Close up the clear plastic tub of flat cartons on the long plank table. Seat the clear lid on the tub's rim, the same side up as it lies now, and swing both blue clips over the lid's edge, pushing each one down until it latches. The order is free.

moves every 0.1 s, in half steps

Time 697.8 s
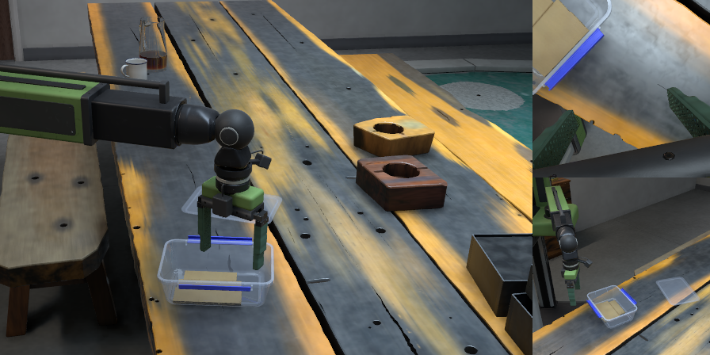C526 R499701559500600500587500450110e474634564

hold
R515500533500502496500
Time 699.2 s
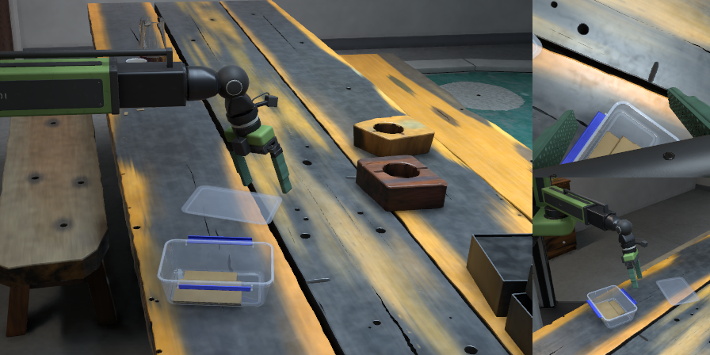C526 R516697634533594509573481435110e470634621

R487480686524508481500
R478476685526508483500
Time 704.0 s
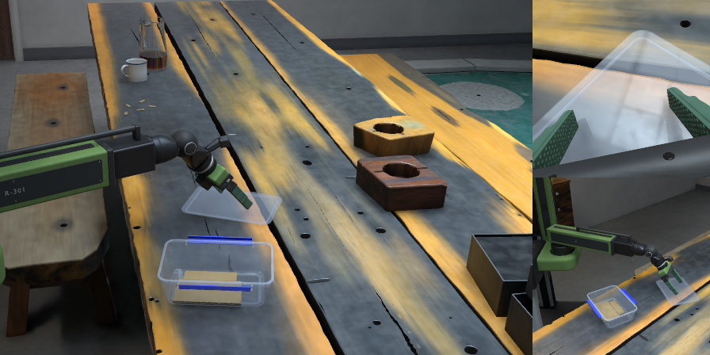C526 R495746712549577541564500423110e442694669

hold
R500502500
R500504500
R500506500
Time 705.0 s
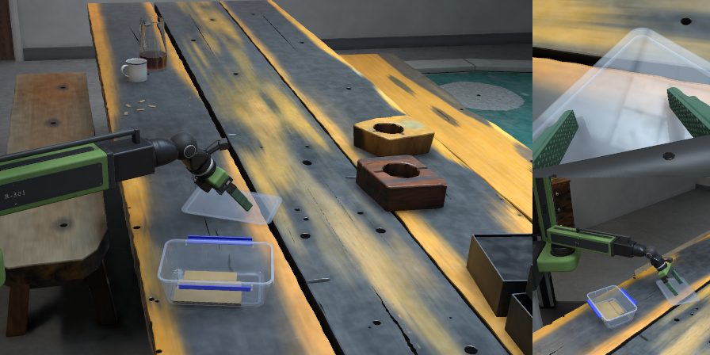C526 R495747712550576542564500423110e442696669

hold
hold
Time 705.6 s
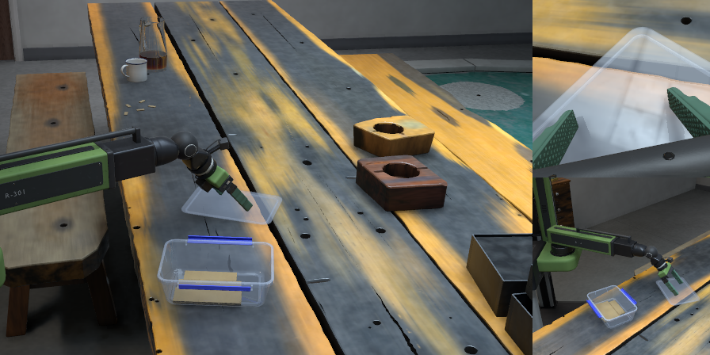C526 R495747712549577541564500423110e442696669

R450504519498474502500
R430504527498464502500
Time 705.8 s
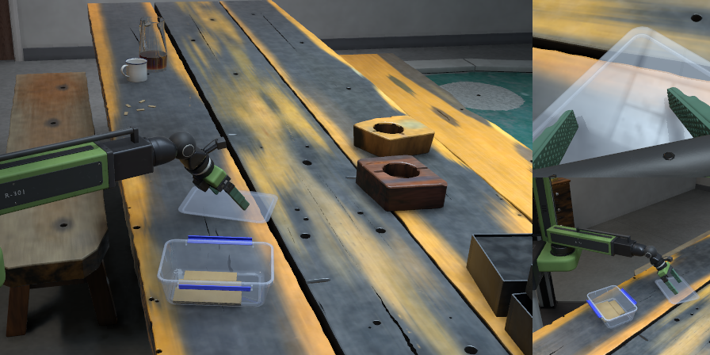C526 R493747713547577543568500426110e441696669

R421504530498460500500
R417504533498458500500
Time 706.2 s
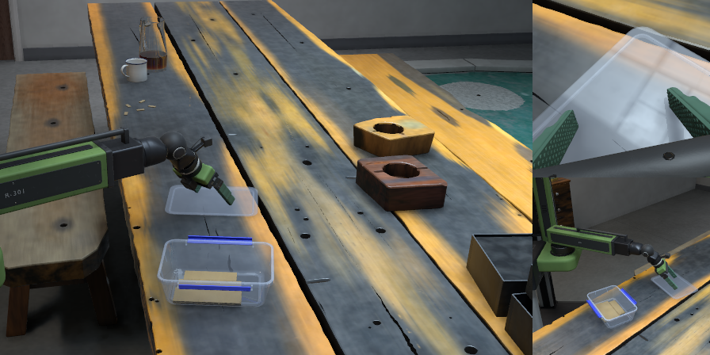C526 R479747718535577553583500445110e436696667

R415504533498456502500
R415504533498456500500
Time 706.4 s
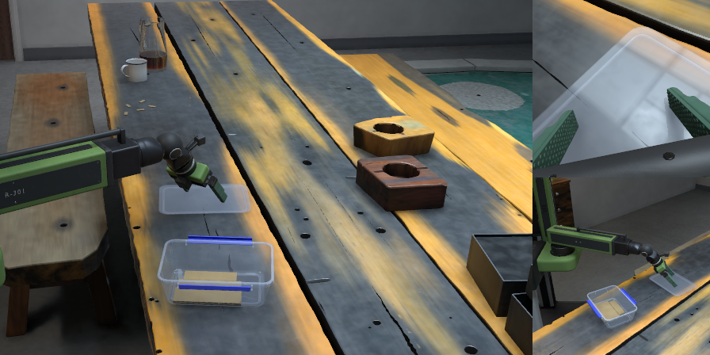C526 R472747720529577557589500454110e434696667

R415504531498456500500
R413504531498456500500
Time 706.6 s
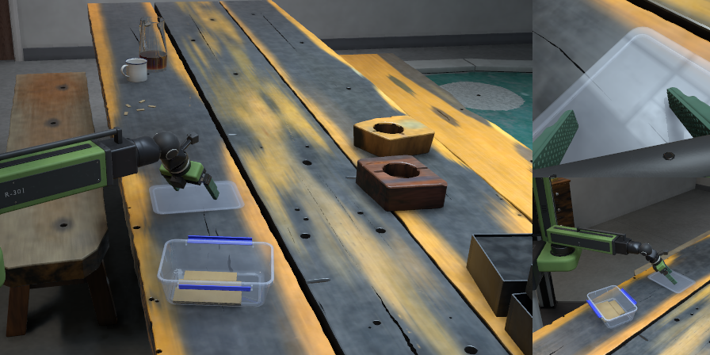C526 R466747722523577560593500464110e432696667

R413504531498456500500
R413504531498454500500
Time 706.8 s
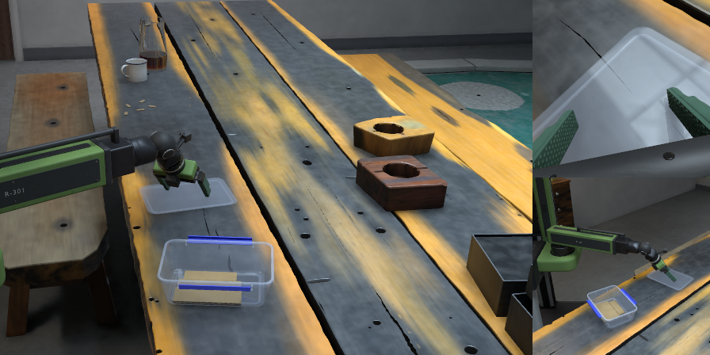C526 R459747725516577562597500475110e430696668

R415504531498454500500
R415504531498454500500
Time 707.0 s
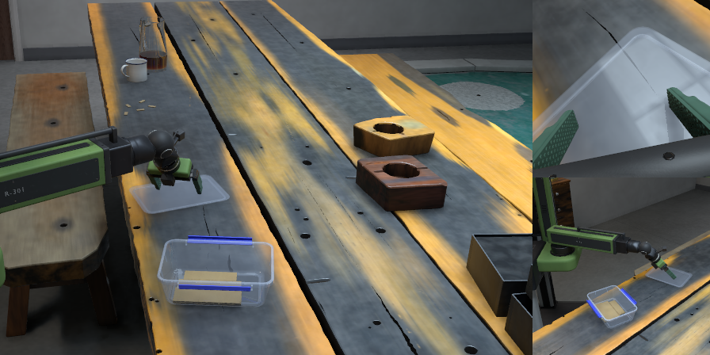C526 R453747727509577563599500487110e428696668

R413504533498456500500
R413504533498456500500
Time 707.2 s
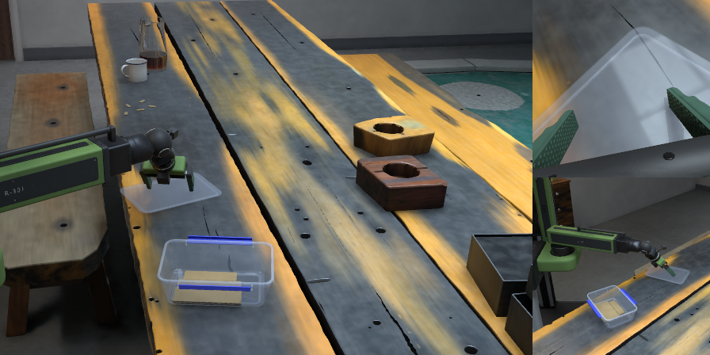C526 R448747729503577564600500495110e427696670

R415504531498458500500
R422504528498460500500
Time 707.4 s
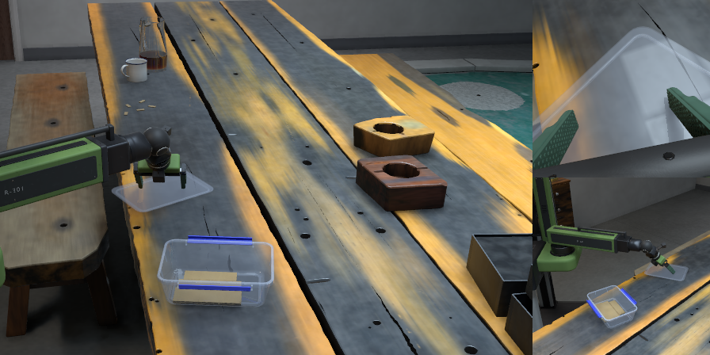C526 R440747731494577563600500509110e426696672

R432504525498466500500
R446504520498472500500
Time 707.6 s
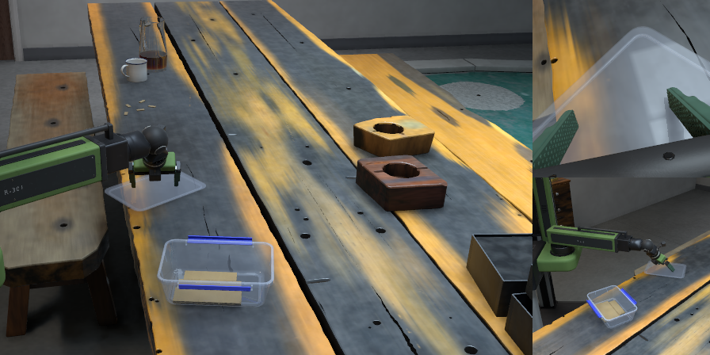C526 R435747733489577563598500518110e425696674

R457502516500478500500
R471490511508484503500
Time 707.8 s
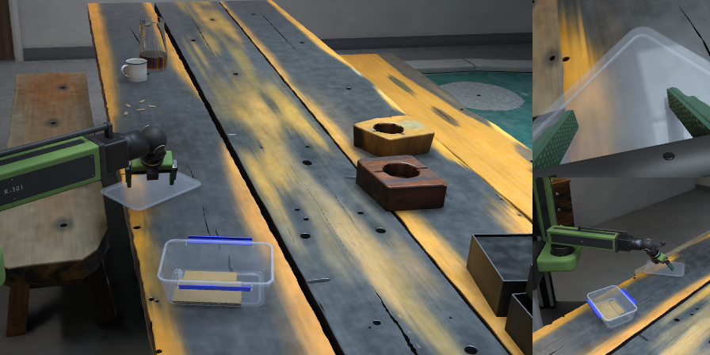C526 R432747734485577562597500523110e424696675

R483474508517492504500
R492460503525496508500
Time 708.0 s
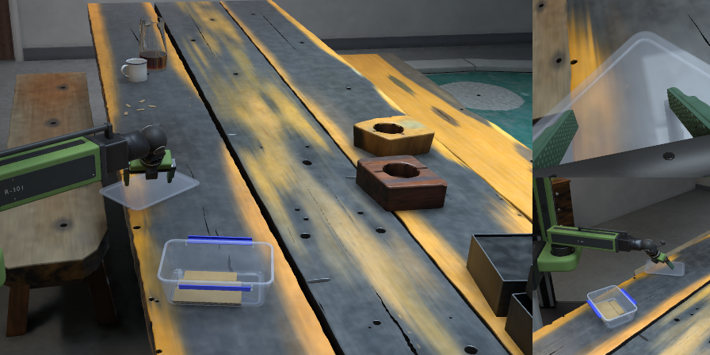C526 R431746735483574565597500525110e424696675

R498452498527500507500
R502462498521500506500
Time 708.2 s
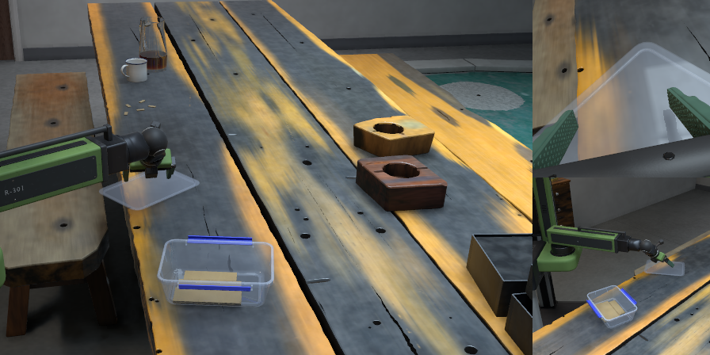C526 R430742734481569570597500526110e424696671

hold
R500490500506500501500
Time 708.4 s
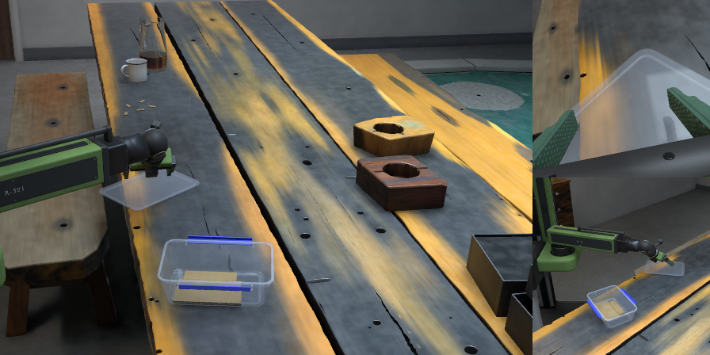C526 R431740734481566572597500526110e425696669

R500496502
hold
hold
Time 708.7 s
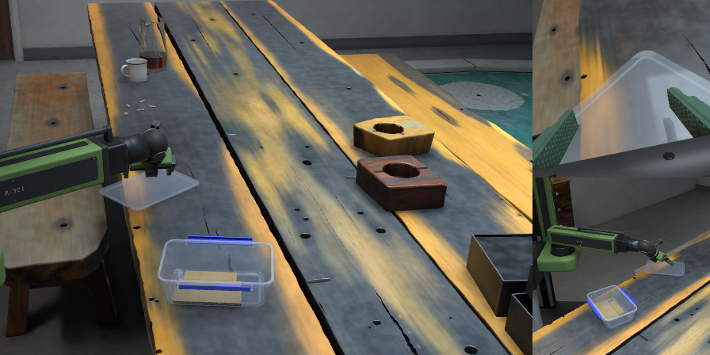C526 R431740734481566573597500526110e425696669

R509476551514516499495
R516452599528532499489
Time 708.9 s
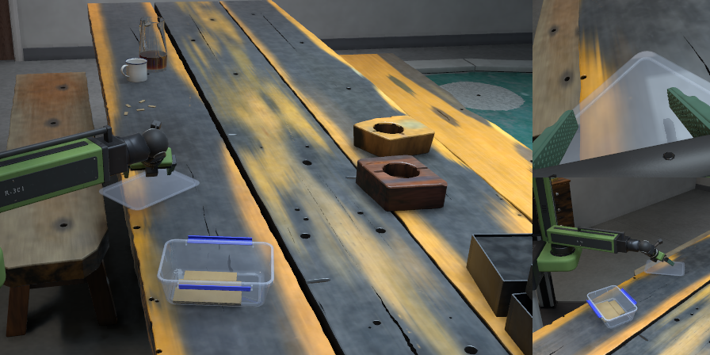C526 R431739736482565574597500524109e424696670

R522426636540544500500
R523410646547550503495
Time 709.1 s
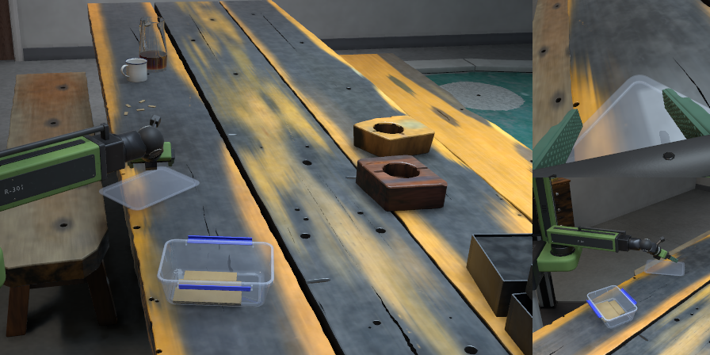C526 R432735746490558581599498514099e421696674

R522398638549552507500
R519392627551554511495
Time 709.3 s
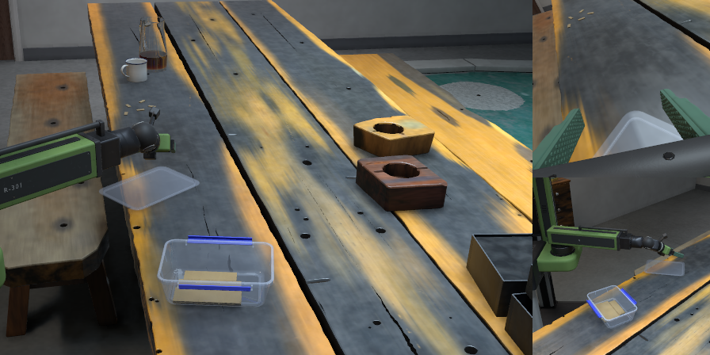C526 R434728757501548588600498500094e417696680

R515388611554552515500
R514388595554552517494
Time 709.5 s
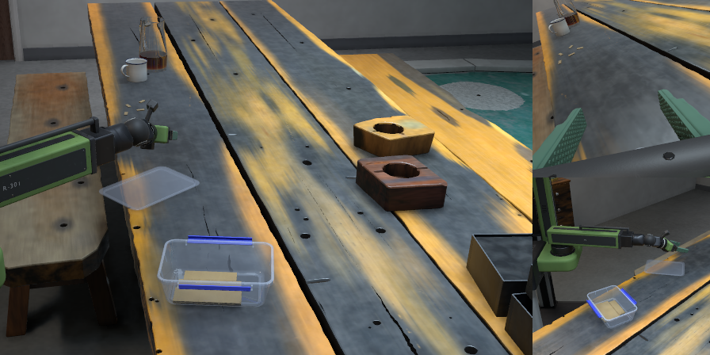C526 R436720767513536593599502486089e412696685

R510390577554550519500
R506392564554550521495
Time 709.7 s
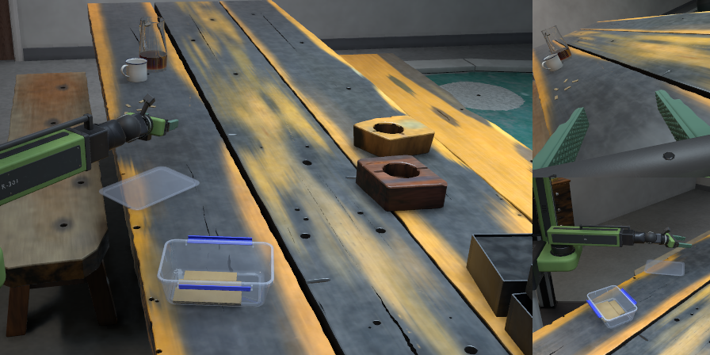C526 R437712773524524594596510473083e406696690

R505396548555548523500
R501402534557546524495
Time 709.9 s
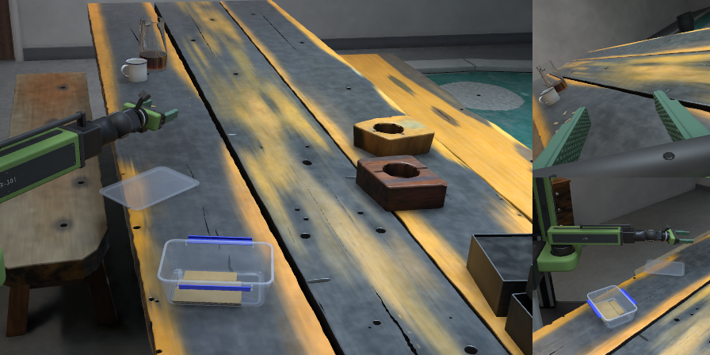C526 R437704778535512593591520463078e401696694

R498410518555546527500
R492420505555546527495
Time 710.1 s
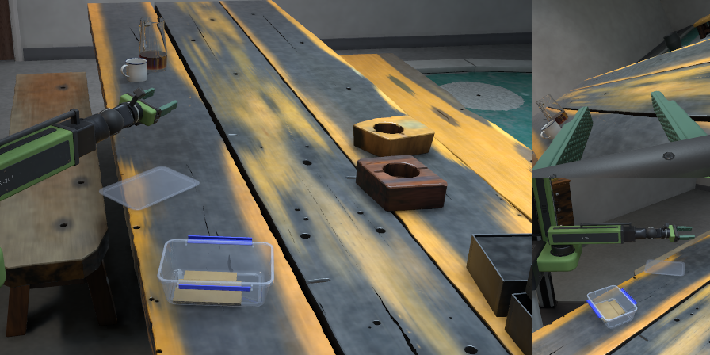C526 R438697780545501589584532457073e396696698

R487430493553546529500
R482438484555546529495
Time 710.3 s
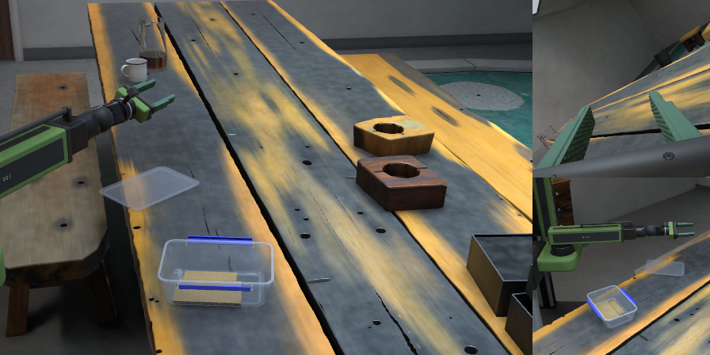C526 R437691780556493582576544452068e389696702

R483446470555544529500
R478456460555544529494
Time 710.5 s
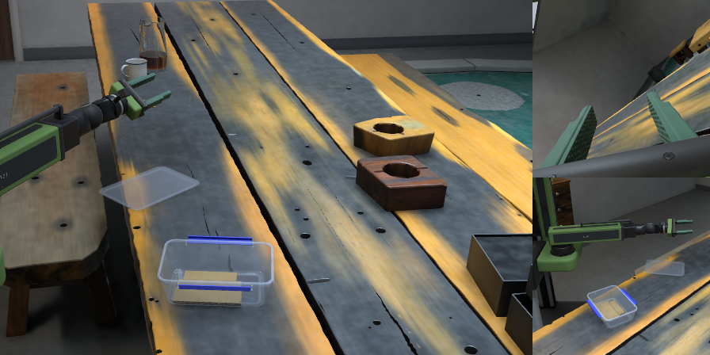C526 R436687778567487574566557451063e382696705

R473468448553544529500
R466480439551546527495
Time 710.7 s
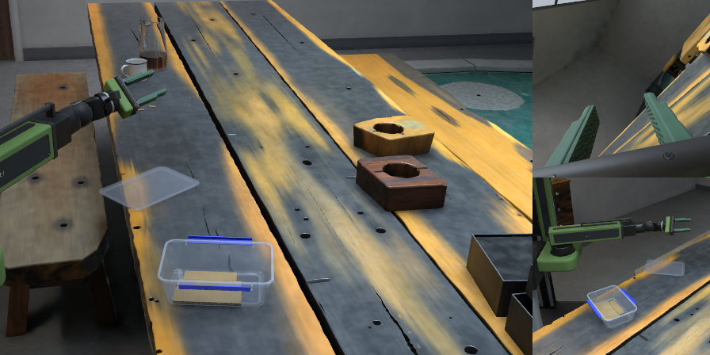C526 R434684775576483563555569453057e376696708

R459490430551546527500
R450500423551548527495
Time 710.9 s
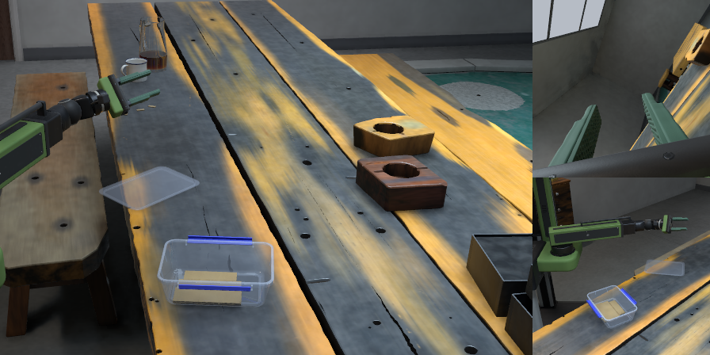C526 R431683769584481551544579457052e369696711

R439510414551550527500
R428520405549550527494
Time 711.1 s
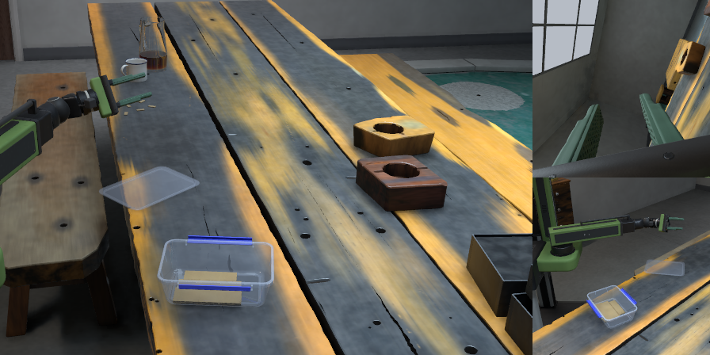C526 R427684763591482538533587464047e361696713

R417528398549552525500
R406536389547554523494
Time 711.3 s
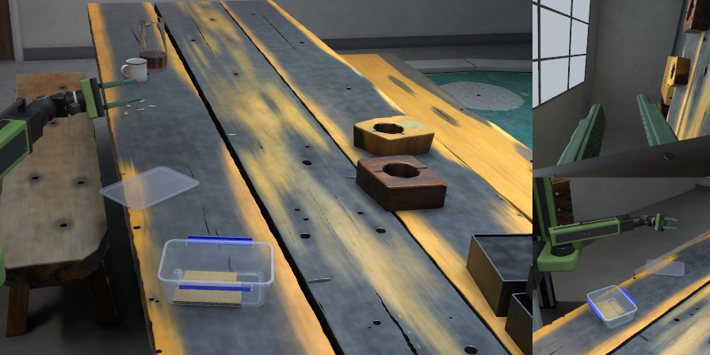C526 R421685755596485523522593472041e354696715

R392540384544556522500
R381546379542558520495
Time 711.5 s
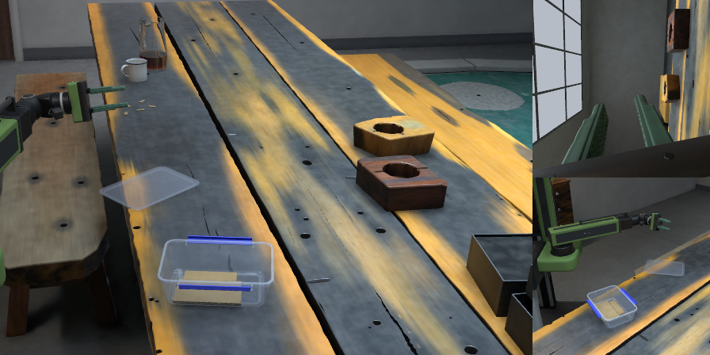C526 R415688749599488511515597479035e346696717

R371546380538556518500
R372544386532554515500
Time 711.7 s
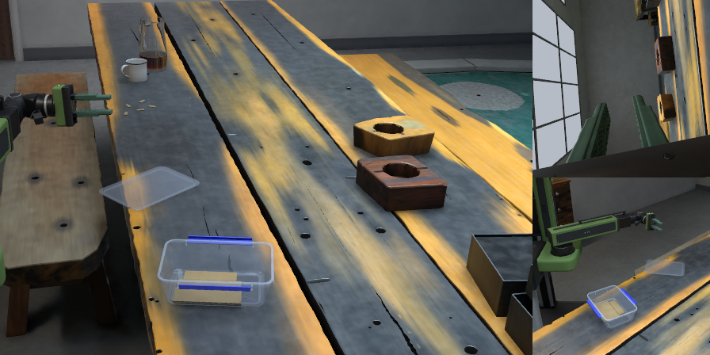C526 R404692737599494492505599491030e337696718

R403532417523540510500
R443520451
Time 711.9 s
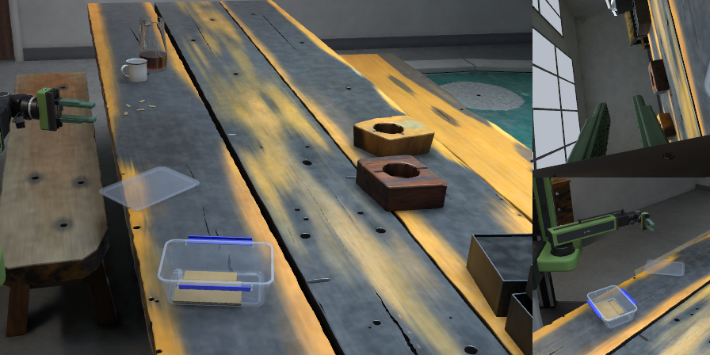C526 R394695729598498480501600498030e330696718

hold
hold
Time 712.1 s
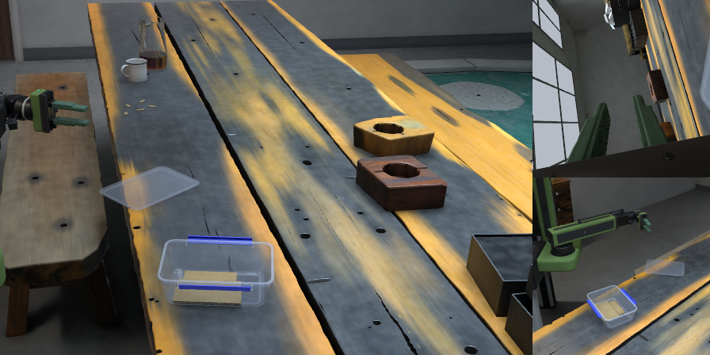C526 R392696727597500476500600500030e329696719

hold
hold
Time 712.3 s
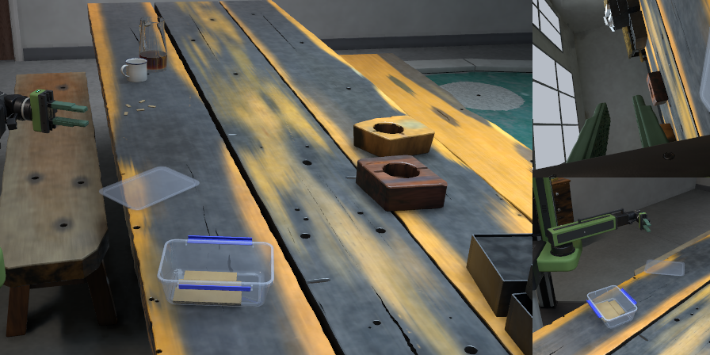C526 R391696727597500475500600500030e329696719

hold
R500506500
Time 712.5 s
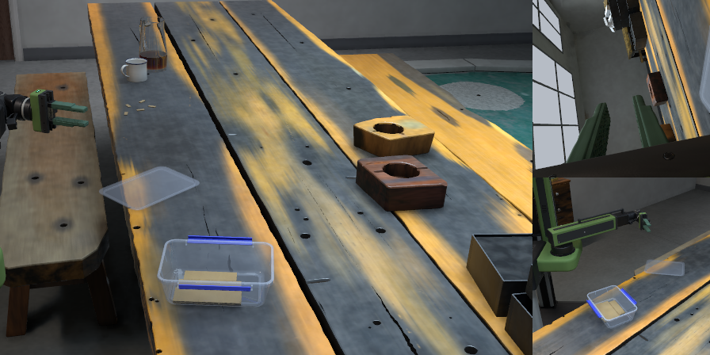C526 R391696727597500475500600500030e329696719

R500516500e500516500
R500528500e500528500
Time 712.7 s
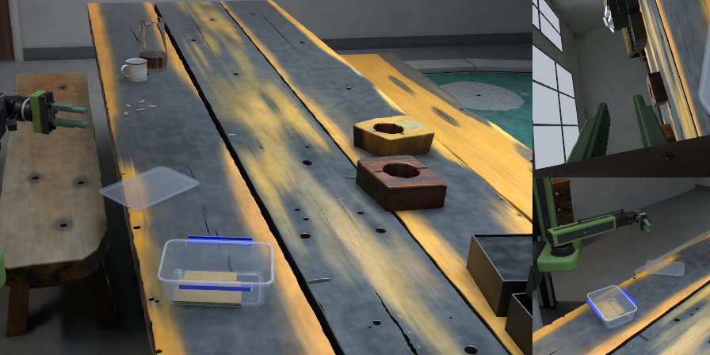C526 R391697727597500475500600500030e329697719

R500542500e500542500
R500556500e500552500
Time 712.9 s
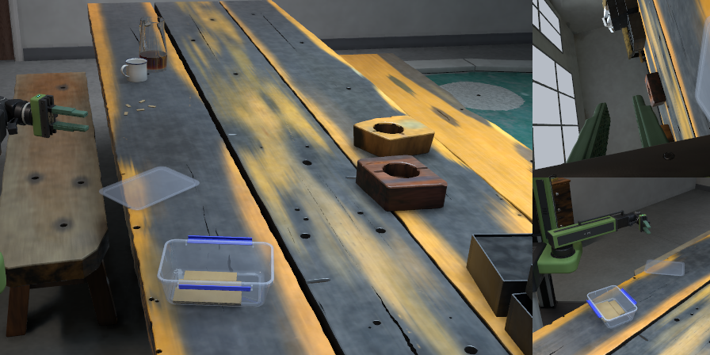C526 R391700727597500474500600500030e329699719

R500568500e500558500
R500576500e500562500
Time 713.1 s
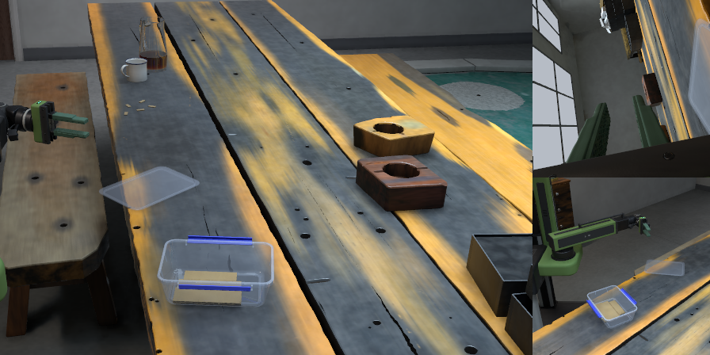C526 R391706727597500475500600500030e329704719

R500576500e500562500
R500570500e500562500
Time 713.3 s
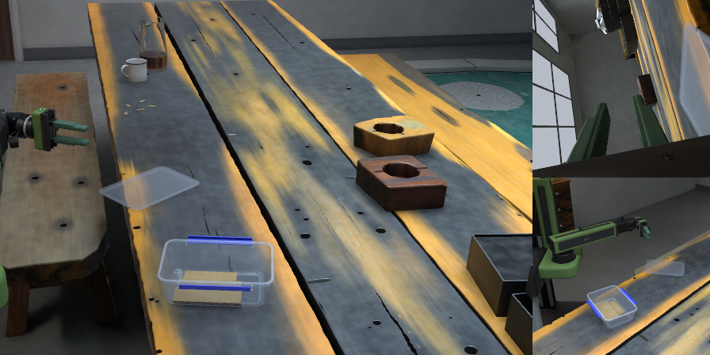C526 R391711727597501475499600501030e329709719

R500570500e500562500
R500568500e500562500
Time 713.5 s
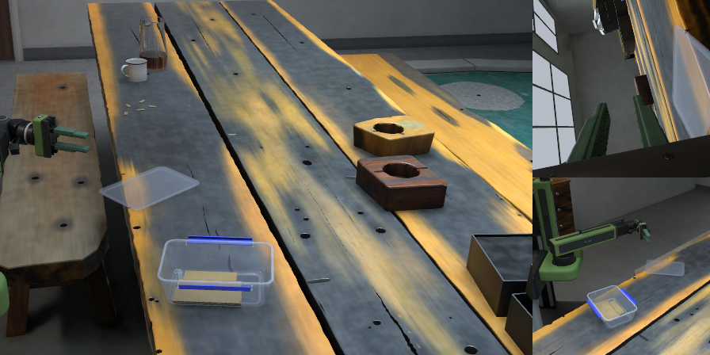C526 R391715727597501475499600501030e329714719

R500568500e500562500
R500566500e500562500
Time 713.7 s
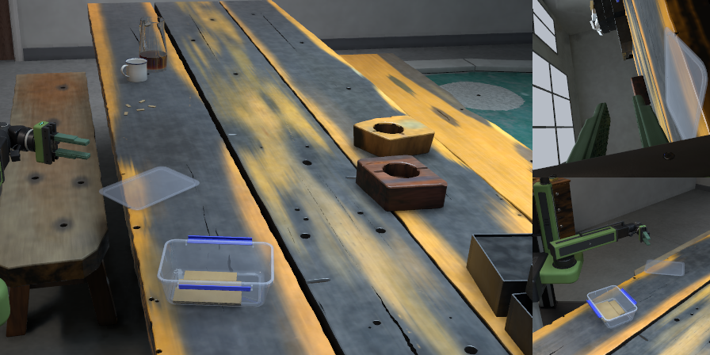C526 R391721727597502475498600501030e329719719

R500566500e500562500
R500568500e500562500
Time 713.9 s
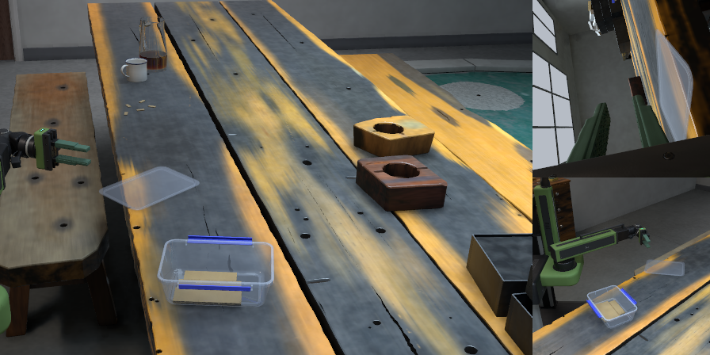C526 R391726727597501475499600501030e329724719

R500566500e500562500
R500566500e500562500
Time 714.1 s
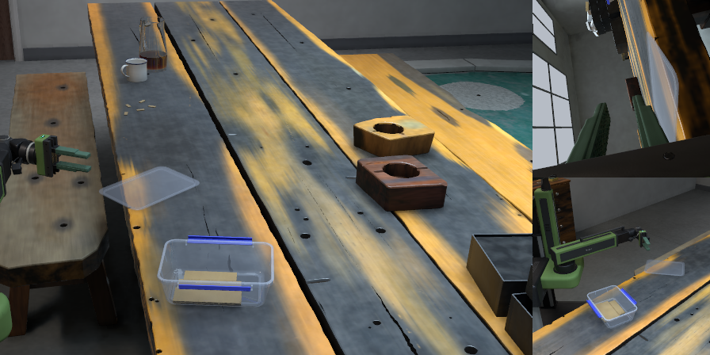C526 R391731727597501475499600501030e329729719

R500568500e500562502
R500568500e500562502
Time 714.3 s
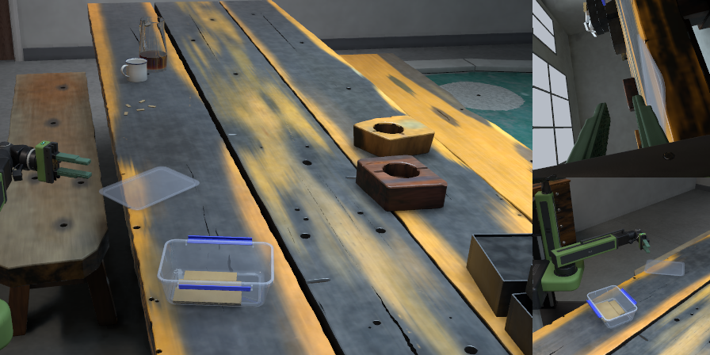C526 R391736727597501475499600501030e329734719

R500568500e500562502
R500566500e500562502
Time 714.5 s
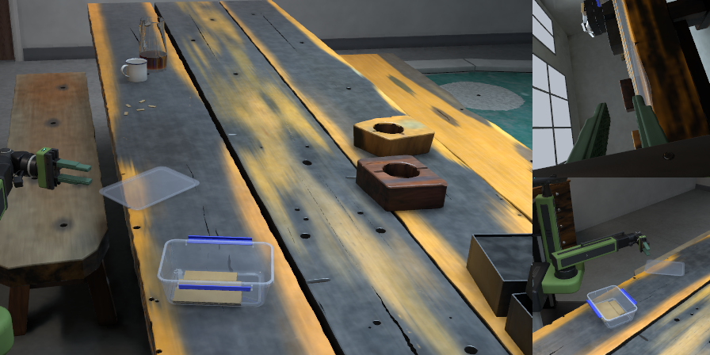C526 R391740727597502475499600501030e329739719

R500560500e500562502
R502550500e500558502
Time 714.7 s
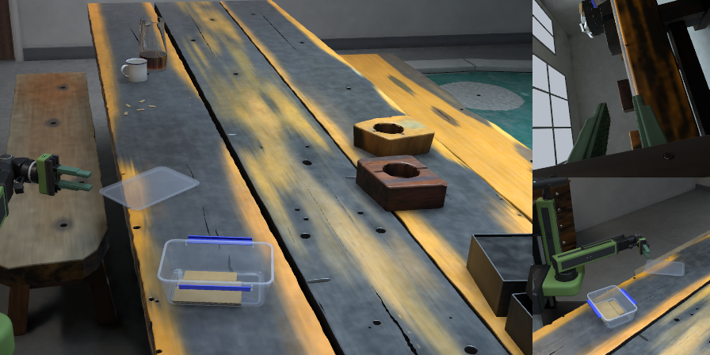C526 R391746727597501475499600500030e329744719

R502536500e500542502
hold
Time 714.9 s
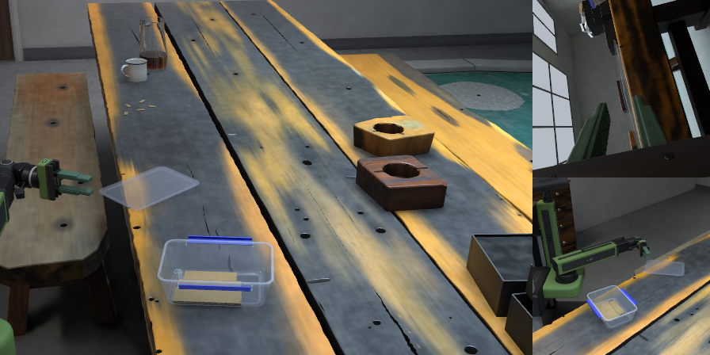C526 R391749727597500475500600500030e329748719

R500508500
hold
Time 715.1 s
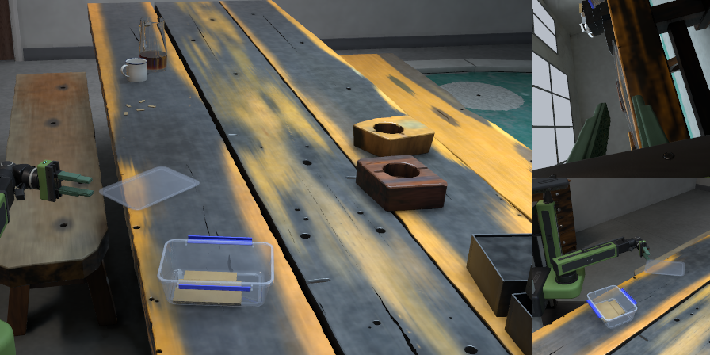C526 R391749727597500475500600500030e329749719

hold
R519502490
R538502482
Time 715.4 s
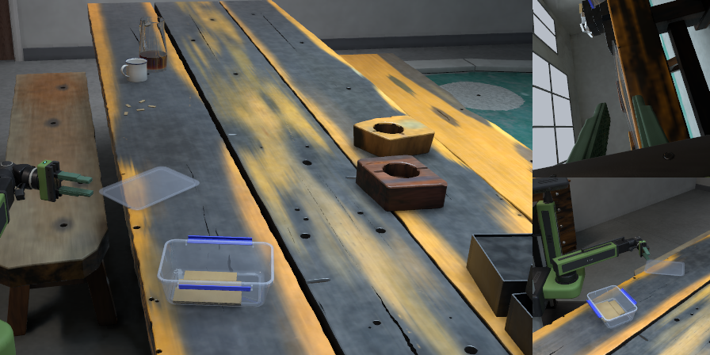C526 R392749726597500475500600500030e329749719

R548500479
R545500483500498500500
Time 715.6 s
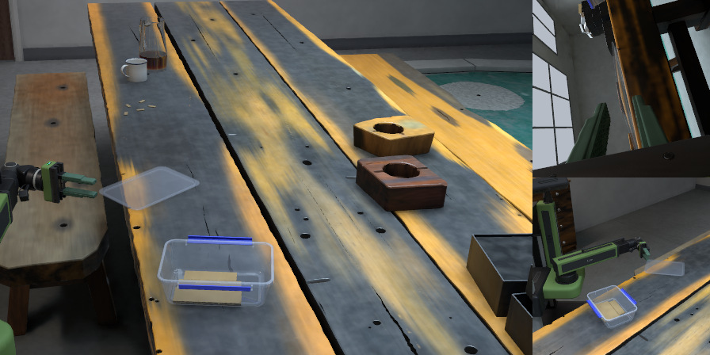C526 R396749725597500474500600500030e332749717

R529500491
R518500494
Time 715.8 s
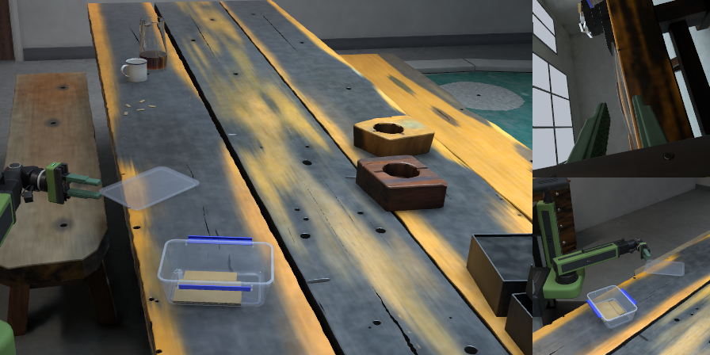C526 R399749724597500475500600500030e335749715

hold
hold
